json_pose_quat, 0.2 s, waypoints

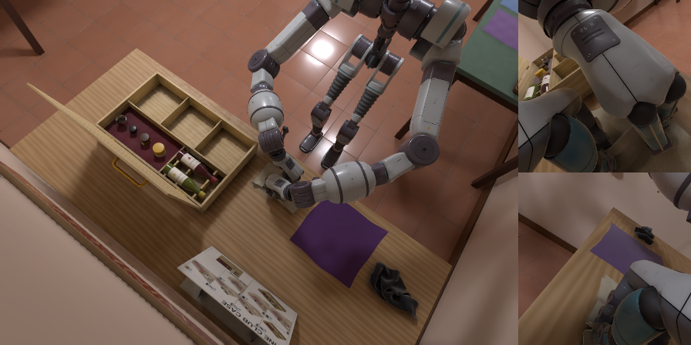R 725 24 843, 0 0 -100, 7 100 0, 0, tips 20 44 154, 30 61 154, 6 62 155. L 818 15 842, 0 1 -100, 7 100 1, 0, tips 22 -43 154, 29 -63 155, 6 -63 155. Base. Camera 1327 168 2197, -37 -18 -91, -59 81 8
{"right": {"position": [0.725, 0.024, 0.843], "rotation": [0.000, 0.035, 0.999, -0.002], "gripper": 0.000, "thumb": [0.020, 0.044, 0.154], "index": [0.030, 0.061, 0.154], "middle": [0.006, 0.062, 0.155]}, "left": {"position": [0.818, 0.015, 0.842], "rotation": [0.002, 0.036, 0.999, 0.006], "gripper": 0.000, "thumb": [0.022, -0.043, 0.154], "index": [0.029, -0.063, 0.155], "middle": [0.006, -0.063, 0.155]}, "base": [0.000, 0.000, 0.000]}

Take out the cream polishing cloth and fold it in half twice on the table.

{"right": {"position": [0.724, 0.023, 0.849], "rotation": [-0.002, 0.035, 0.999, -0.003], "thumb": [0.022, 0.062, 0.148], "index": [0.029, 0.052, 0.151], "middle": [0.007, 0.057, 0.152]}, "left": {"position": [0.819, 0.016, 0.849], "rotation": [-0.002, 0.036, 0.999, 0.002], "thumb": [0.023, -0.063, 0.149], "index": [0.029, -0.051, 0.151], "middle": [0.006, -0.058, 0.153]}}
